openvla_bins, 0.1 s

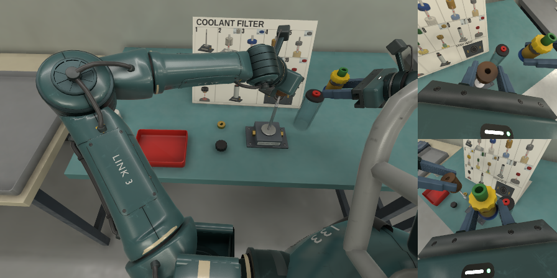R 329 -132 599, -56 -15 82, 74 -55 40, 43. L 201 -151 601, 51 -7 86, 75 52 -40, 41. Base. Camera 1483, 0 -60 -80

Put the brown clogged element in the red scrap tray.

128 128 128 128 128 128 78 124 129 127 128 128 128 74 128 128 128
